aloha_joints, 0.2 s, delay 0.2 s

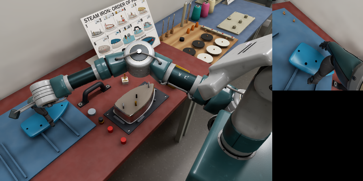R joints 101 -1 -112 58 -105 64 -105, 701 106 39, 0 0 -100, 99 -14 0, 96, tips 15 -22 117, 21 116 118, 4 117 119, -13 117 115, -27 112 96. Torso joints 555. Base. Camera 113 308 707, 38 -57 -72, -83 -56 0
[1.769, -0.019, -1.951, 1.016, -1.836, 1.119, -1.827, 1.00, 0.015, -0.022, 0.117, 0.021, 0.116, 0.118, 0.004, 0.117, 0.119, -0.013, 0.117, 0.115, -0.027, 0.112, 0.096, 0.555, 0.000, 0.000, 0.000]

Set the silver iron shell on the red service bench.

[1.860, 0.021, -1.906, 1.075, -1.786, 1.190, -1.859, 1.00, 0.015, -0.023, 0.117, 0.021, 0.117, 0.118, 0.004, 0.117, 0.119, -0.013, 0.118, 0.115, -0.028, 0.115, 0.094, 0.555, 0.000, 0.000, 0.000]
